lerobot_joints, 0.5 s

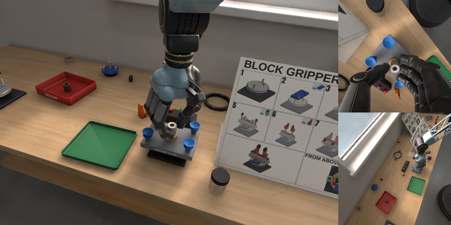R joints 32 39 43 106 -35 48 -103, 700 0 107, 0 0 -100, -66 75 0, 24, tips 0 -24 176, 30 20 177, 0 23 179, -30 19 177. Torso joints 505. Camera 283 -93 473, 77 19 -61, 29 -96 6
{"j1.pos": 32.2, "j2.pos": 39.2, "j3.pos": 43.1, "j4.pos": 106.3, "j5.pos": -35.0, "j6.pos": 48.4, "j7.pos": -102.5, "grip.pos": 16, "thumb_x.pos": 0.0, "thumb_y.pos": -24.0, "thumb_z.pos": 175.9, "index_x.pos": 30.3, "index_y.pos": 20.0, "index_z.pos": 177.2, "middle_x.pos": 0.0, "middle_y.pos": 23.4, "middle_z.pos": 179.1, "ring_x.pos": -30.3, "ring_y.pos": 19.1, "ring_z.pos": 177.3, "t1.pos": 504.8}

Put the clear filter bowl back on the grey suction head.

{"j1.pos": 34.8, "j2.pos": 36.4, "j3.pos": 45.3, "j4.pos": 106.1, "j5.pos": -32.3, "j6.pos": 51.3, "j7.pos": -105.0, "grip.pos": 32, "thumb_x.pos": 0.0, "thumb_y.pos": -38.8, "thumb_z.pos": 175.8, "index_x.pos": 30.3, "index_y.pos": 36.5, "index_z.pos": 178.2, "middle_x.pos": 0.0, "middle_y.pos": 36.4, "middle_z.pos": 177.9, "ring_x.pos": -30.3, "ring_y.pos": 35.6, "ring_z.pos": 178.3, "t1.pos": 504.8}
